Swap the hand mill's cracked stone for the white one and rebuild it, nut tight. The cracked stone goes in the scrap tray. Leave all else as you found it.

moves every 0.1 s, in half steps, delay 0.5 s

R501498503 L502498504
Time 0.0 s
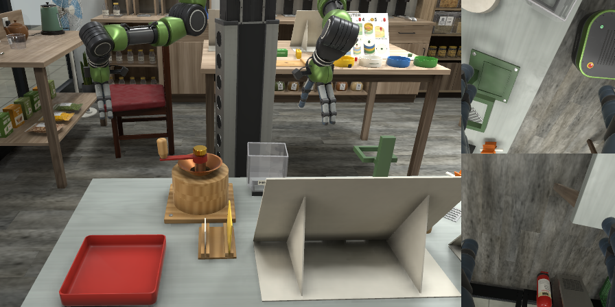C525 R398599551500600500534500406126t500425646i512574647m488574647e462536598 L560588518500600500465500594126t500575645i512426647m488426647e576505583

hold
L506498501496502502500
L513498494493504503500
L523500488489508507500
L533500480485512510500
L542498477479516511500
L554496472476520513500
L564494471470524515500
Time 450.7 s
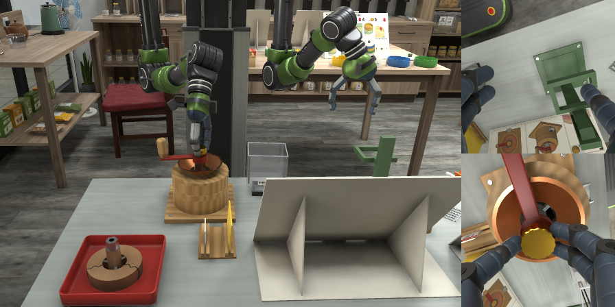C525 R479606489501600501524499597027t500476645i512521647m488520646e437580574 L587586519499600500594501466092t500555646i512446647m488446647e542580589

R498498503502548501500
R498498503502538501500
R500498504500524500500
Rt500511497i500492497m500492497
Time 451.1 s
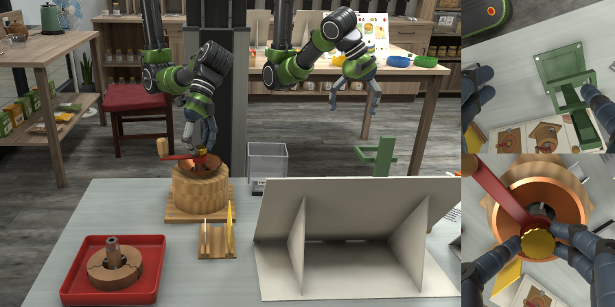C525 R479606489501600500561499579027t500476645i512520647m488520646e441579569 L587586519499600500594501466092t500555646i512446647m488446647e542580589

R500498504500504500500t500504499i500497499m500497499
Rt500499500i500501500m500501500
R498498503t500498500i500502500m500502500
Rt500497500i500504500m500504500
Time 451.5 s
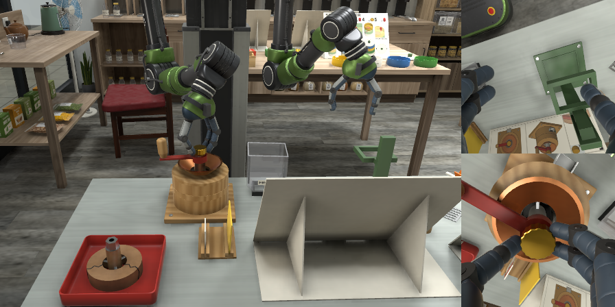C525 R479606489501600500580499560027t500476645i512520647m488520646e444578565 L587586519499600500594501466092t500555646i512446647m488446647e542580589

Rt500497500i500505500m500504500
R499498502t500495500i500507500m500507500
Rt500497500
Rt500499500
Ri500501500
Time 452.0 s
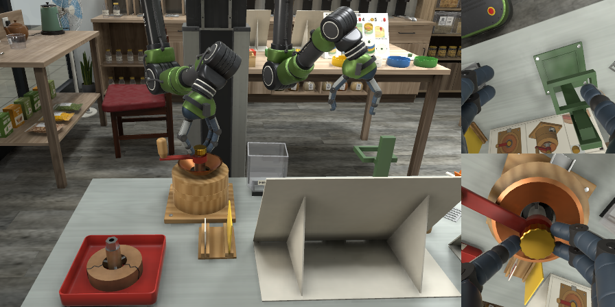C525 R479605489501600500583499556031t500474645i512522647m488521646e444578565 L587586520499600500594501466092t500555646i512446647m488446647e542580589

R499500502500496500500
R499500502500478500500
R499500502500452500500
R499498502500418500500
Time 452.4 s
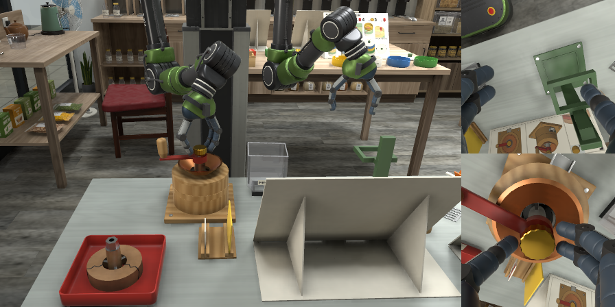C525 R479605489501600500582499557041t500469645i512528647m488527646e444578565 L587586520499600500594501466092t500555646i512446647m488446647e542580589

R498498503498392499500
R496498502498378499500
R497498501498376499500
R498498499497392498500
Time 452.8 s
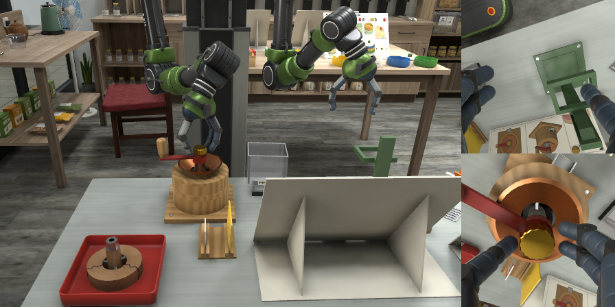C525 R479606489501600500578499562042t500470645i512529647m488529646e444578565 L587586519499600500594501466092t500555646i512446647m488446647e542580589

R500500500497414498500
R499500502497446498500
hold
hold
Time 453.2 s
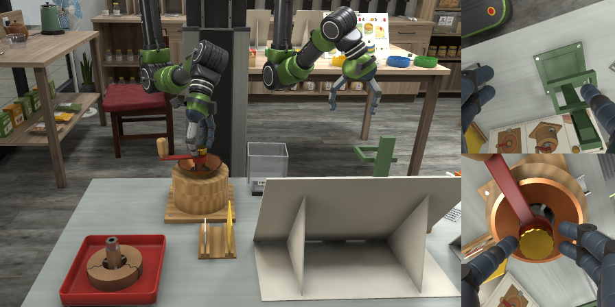C525 R479606489500600502528498596042t500470645i512529647m488529646e439579572 L587586520499600500594501466092t500555646i512446647m488446647e542580589

R499498502
hold
hold
Rt500504500i500495500m500495500
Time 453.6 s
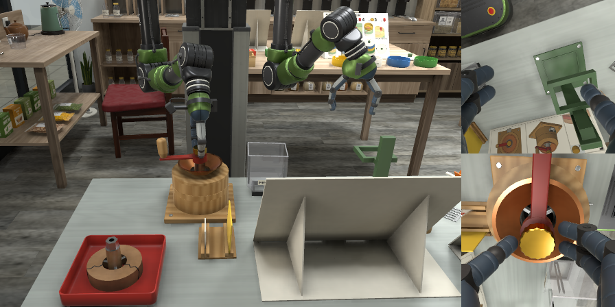C525 R479606489500600500481500598042t500470645i512529647m488529646e435580576 L587586519499600500594501466092t500555646i512446647m488446647e542580589

hold
Rt500504500i500495500
Rt500504500i500495500m500495500
Rt500504500i500495500m500495500
Rt500499500i500495500m500495500
Ri500494500m500495500
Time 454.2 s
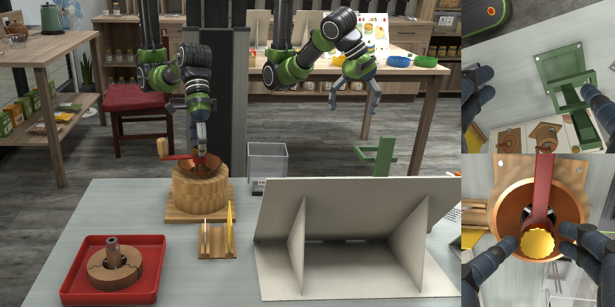C525 R479606489501600500479500598041t500470645i512528647m488529646e435580577 L587586519499600500594501466092t500555646i512446647m488446647e542580589

Rt500501500i500499500m500499500
Rt500508498i500496498m500497499
Rt500514496i500491496m500492497
Rt500517495i500488496m500489496
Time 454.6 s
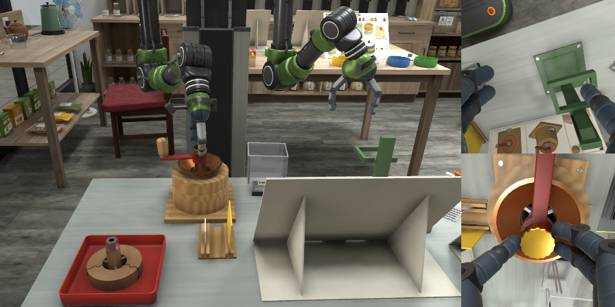C525 R479605489501600500479500598031t500474645i512522647m488522646e435580577 L587586519499600500594501466092t500555646i512446647m488446647e542580589

Rt500515495i500488496
R499498502500506500500m500489496
R499498502500518500500
R499498502500532500500
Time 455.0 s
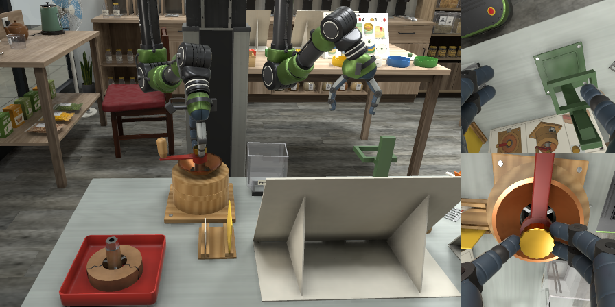C525 R479606489501600500479500598029t500475645i512520647m488520647e435580577 L587586520499600500594501466092t500555646i512446647m488446647e542580589

R499498502500548500500
R499498502500558500500
R498498503500566500500
R498498503499570502500
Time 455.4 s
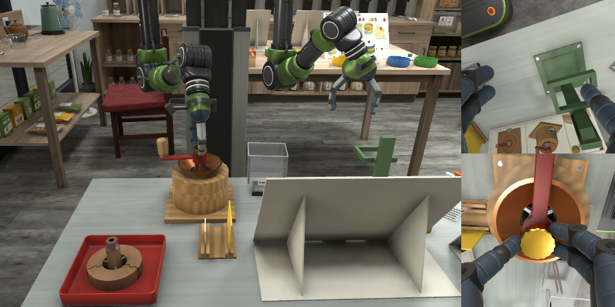C525 R479606489501600500481500598027t500476645i512520646m488519646e435580577 L587586519499600500594501466092t500555646i512446647m488446647e542580589

R499498502499572502500
R499498502499570502500
R499498502500570500500
R499498502500568500500
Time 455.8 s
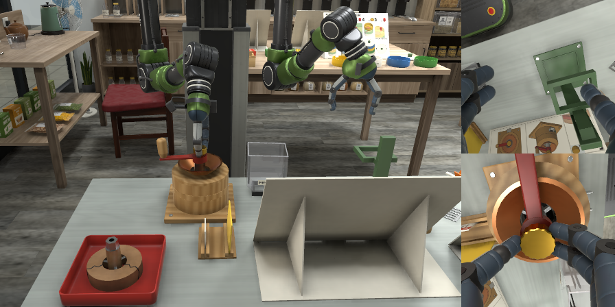C525 R479606489501600501509499600026t500476645i512520646m488519646e436580575 L587586519499600500594501466092t500555646i512446647m488446647e542580589

R499498502500562500500
R499498502500554500500
R498498503500544500500
R498498503502532501500
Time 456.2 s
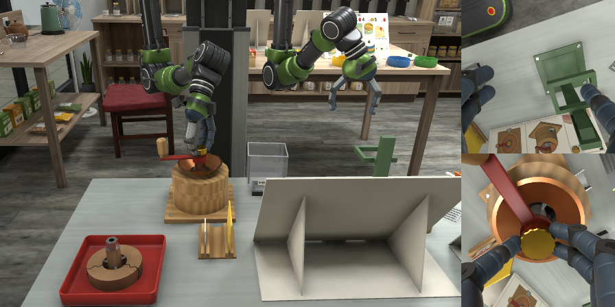C525 R479606489501600500548500588026t500476645i512520646m488519646e439579571 L587586519499600500594501466092t500555646i512446647m488446647e542580589

hold
Rt500507498i500494498m500494498
Rt500499500i500499500m500499500
Rt500498500i500502500m500501500
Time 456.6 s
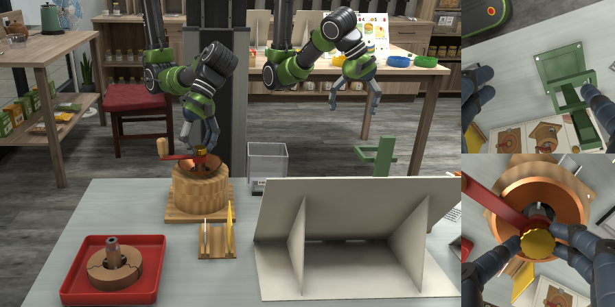C525 R479606489501600500576499565026t500476645i512520646m488519646e443578567 L587586519499600500594501466092t500555646i512446647m488446647e542580589

Rt500498500i500503500m500503500
Rt500497500i500504500m500504500
Rt500495500i500507500m500508500
hold
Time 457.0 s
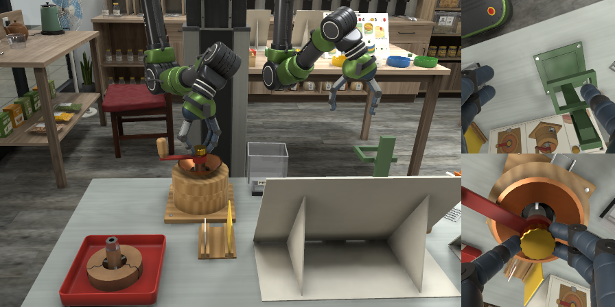C525 R479606489501600500582499557029t500475645i512520647m488520646e444578565 L587586519499600500594501466092t500555646i512446647m488446647e542580589

Rt500499500i500505500
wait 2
R499498502498488499500
R499498502498466499500
R499500502500434500500
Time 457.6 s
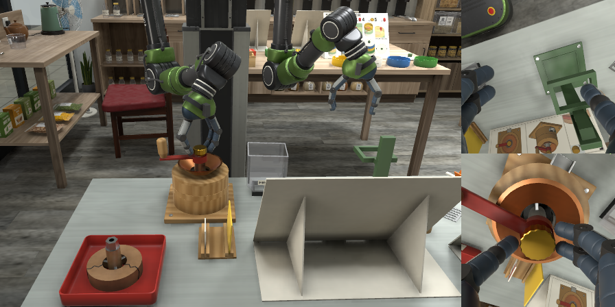C525 R479606489500600500582499557040t500470645i512526647m488527646e444578565 L587586520499600500594501466092t500555646i512446647m488446647e542580589

R499500502500404500500
R499500502498384499500
R499498502498374499500
R499498502497382498500
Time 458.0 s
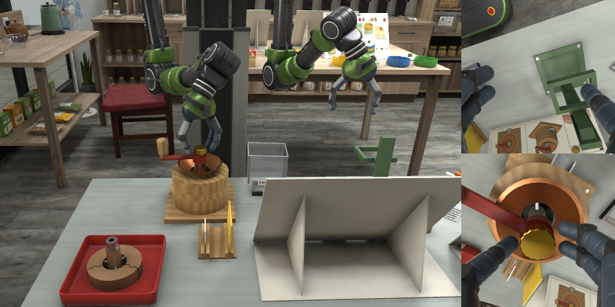C525 R479606489501600500580499560042t500470645i512529647m488529646e444578565 L587586519499600500594501466092t500555646i512446647m488446647e542580589

R497498501497402498500
R498498499497432498500
R498498499498462499500
hold
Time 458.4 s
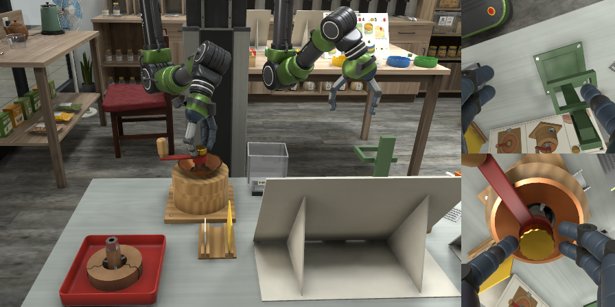C525 R479606489500600501536499593042t500470645i512529647m488529646e440579571 L587586520499600500594501466092t500555646i512446647m488446647e542580589

hold
hold
hold
Rt500504500i500495500m500495500
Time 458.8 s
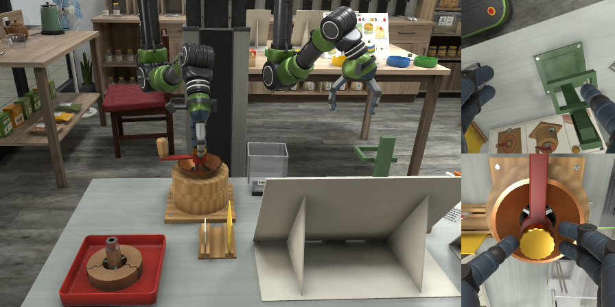C525 R479606489500600501483499599042t500470645i512529647m488529646e435580576 L587586520499600500594501466092t500555646i512446647m488446647e542580589

hold
Rt500504500i500495500
Rt500504500i500495500m500495500
Rt500504500i500495500m500496500
Rt500499500i500495500m500496500
Ri500498500m500495500
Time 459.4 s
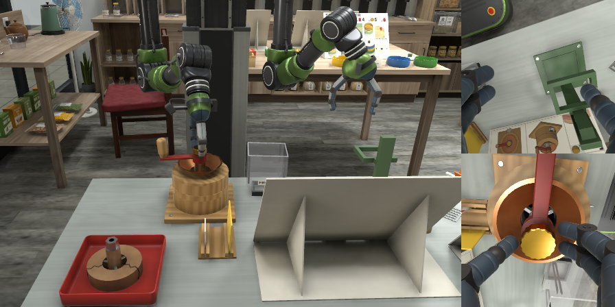C525 R479606489500600500479500598041t500471645i512528647m488529646e435580576 L587586520499600500594501466092t500555646i512446647m488446647e542580589

Rt500504499i500497499m500498499
Rt500510498i500493498m500494498
Rt500514496i500490497m500491497
R499500502500506500500
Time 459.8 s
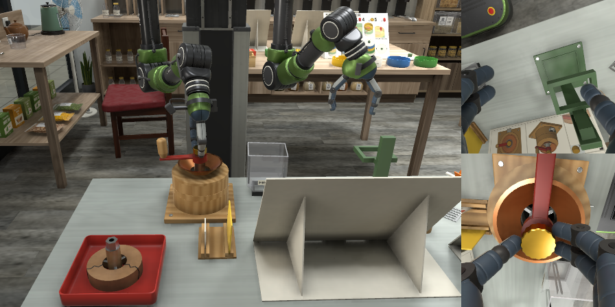C525 R479606489500600500479500598030t500475645i512522647m488523646e435580576 L587586519499600500594501466092t500555646i512446647m488446647e542580589

R501498503500516500500t500513496i500489497m500490497
R500498504500532500500
R501498503500548500500i500489496m500489497
R501498503498560499500t500514495i500489496
R501498503500566500500
R501498503500570500500
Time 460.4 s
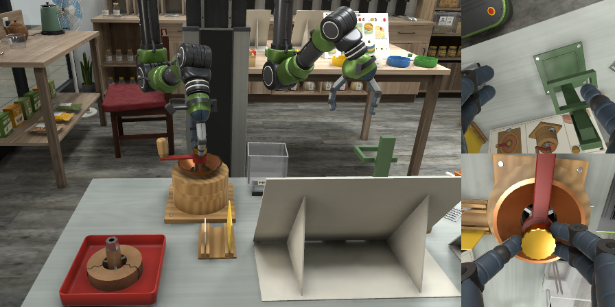C525 R479606489500600501480500598027t500477645i512521647m488521646e435580576 L587586519499600500594501466092t500555646i512446647m488446647e542580589

R499498502500570500500t500515495
R499498502499572502500
R501498503499572502500
R501498503500568500500
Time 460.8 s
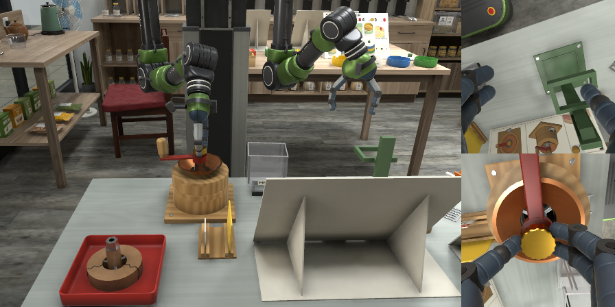C525 R479606489501600501504499600027t500476645i512520646m488520646e436580575 L587586519499600500594501466092t500555646i512446647m488446647e542580589

R501498503500562500500
R499498502500554500500
R499498502502544501500
R499498502502532501500
